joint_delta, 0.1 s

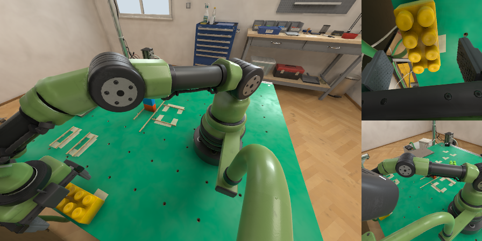R joints -48 73 43 -25 70 31, 316 333 83, 11 0 -99, 0 -100 0, 94. Camera 29 304 409, 26 -66 -71, -93 -36 0

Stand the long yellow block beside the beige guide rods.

R500502502502493502500
